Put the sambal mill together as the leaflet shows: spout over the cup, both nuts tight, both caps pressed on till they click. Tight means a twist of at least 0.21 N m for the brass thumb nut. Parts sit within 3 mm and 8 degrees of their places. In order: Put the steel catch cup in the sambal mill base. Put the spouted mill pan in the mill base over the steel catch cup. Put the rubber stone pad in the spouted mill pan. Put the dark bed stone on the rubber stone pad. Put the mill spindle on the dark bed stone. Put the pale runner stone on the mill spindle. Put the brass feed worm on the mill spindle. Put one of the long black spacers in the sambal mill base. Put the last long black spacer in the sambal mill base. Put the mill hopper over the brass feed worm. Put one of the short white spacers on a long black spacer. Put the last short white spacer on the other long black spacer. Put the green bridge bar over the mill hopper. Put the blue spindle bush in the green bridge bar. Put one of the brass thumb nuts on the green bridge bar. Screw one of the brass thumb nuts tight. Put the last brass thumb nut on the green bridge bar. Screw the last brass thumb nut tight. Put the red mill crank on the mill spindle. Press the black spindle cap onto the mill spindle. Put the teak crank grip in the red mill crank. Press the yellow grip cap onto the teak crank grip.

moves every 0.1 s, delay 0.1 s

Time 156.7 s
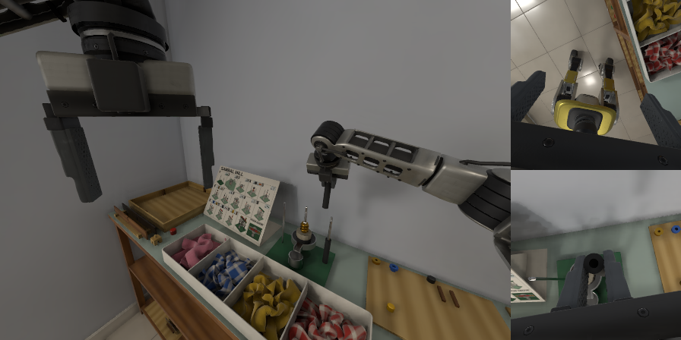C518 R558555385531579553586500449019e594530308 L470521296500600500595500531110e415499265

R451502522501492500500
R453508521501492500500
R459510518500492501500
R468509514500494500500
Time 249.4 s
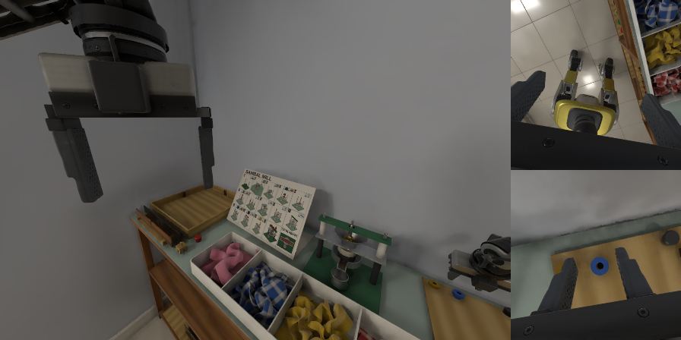C518 R659622351531587539578500438045e625541267 L470521297500600500595500531110e415500266

R500515500500509500500
R500513500500506500500
R500511500500503500500
R500509500
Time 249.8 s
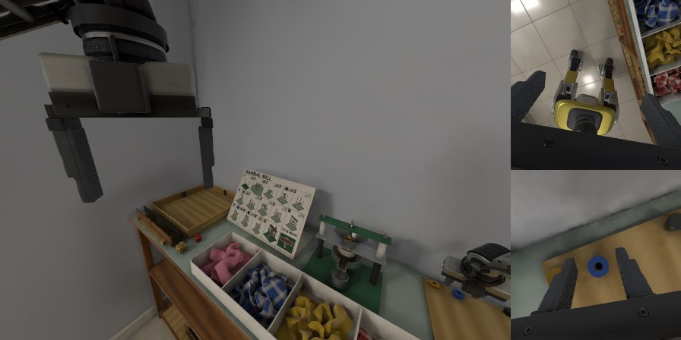C518 R659629351536587535570500428045e623543271 L470521297500600500595500530110e415500265

R500507500
hold
R500501500
hold
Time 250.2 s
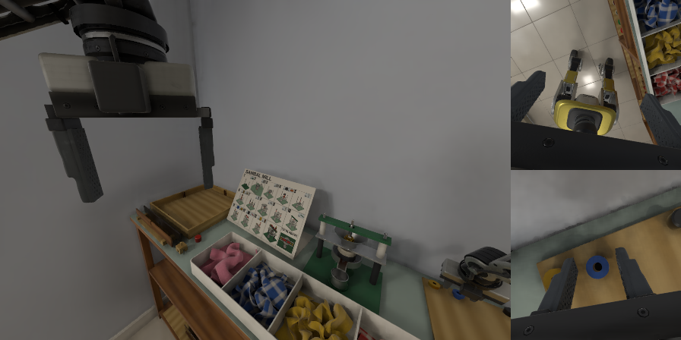C518 R659631351536587535570500428045e623544273 L470521297500600500595500530110e415500266

hold
hold
hold
R500500501
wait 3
R500501500500500500460
R500501500500500500460
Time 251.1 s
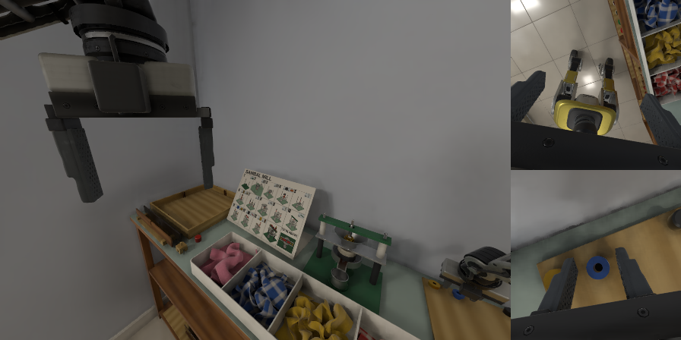C518 R659631351536587535570500428045e622544273 L470521297500600500595500531110e415500266

R500501500500500500464
R500500499
R500498499
R499494500
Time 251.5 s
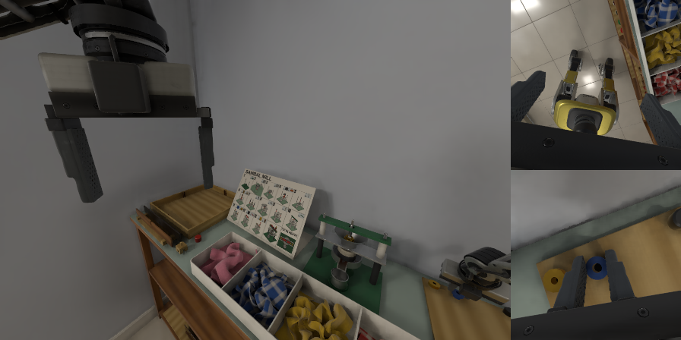C518 R659631351536587535570500428023e622544273 L470521297500600500595500531110e415500266

R492486502
R484479503
R477470504500499500500
R472464506500498500500
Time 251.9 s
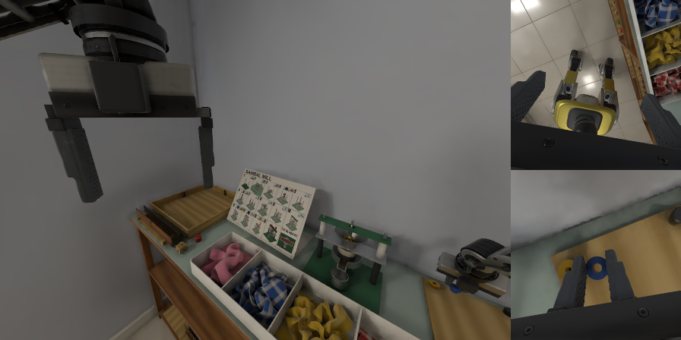C518 R654624352536587535570500428023e624543270 L470521297500600500595500531110e415500266

R469460507500498500500
R467459507500498500500
R467459507500498501500
R466459507500498501500e501502500
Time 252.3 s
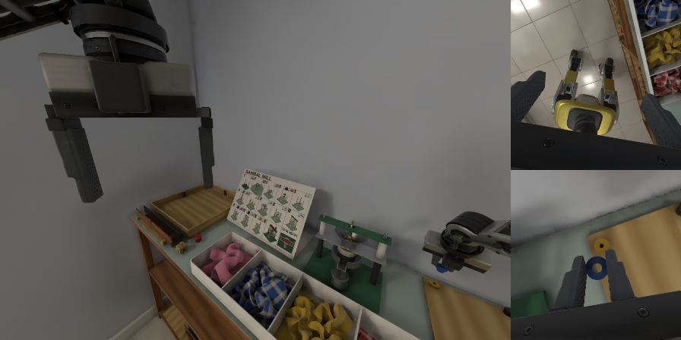C518 R640606354535586537572500431023e625540265 L470521297500600500595500531110e415500266

R465461507499498500500
R464462508499498500500
R462463509500498500500
R461463509500498500500
